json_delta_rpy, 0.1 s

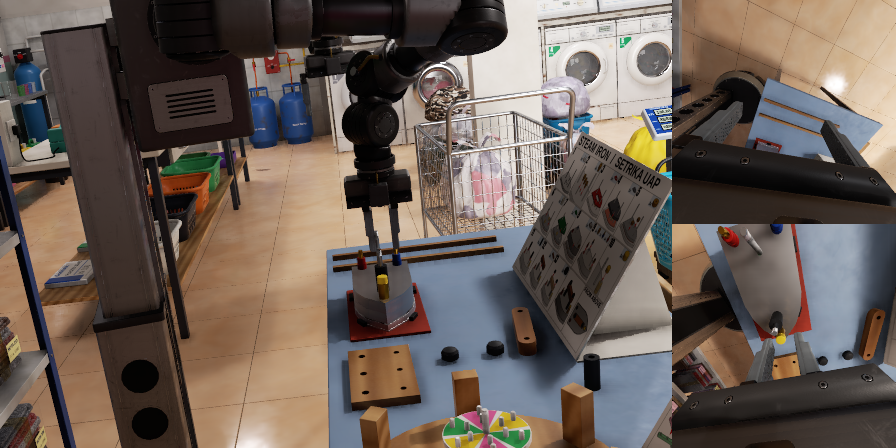R 329 -97 154, 1 0 -100, 98 -20 1, 29. L 360 401 328, 0 0 -100, 100 -2 0, 110. Base. Camera 51 -1379 582, 15 95 -28, 97 -19 -12

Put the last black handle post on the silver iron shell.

{"right": {"position": {"x": 11.0, "y": -18.4, "z": -2.0}, "rotation": {"roll": 0.0, "pitch": -0.1, "yaw": -0.7}, "grip": 0.36}}
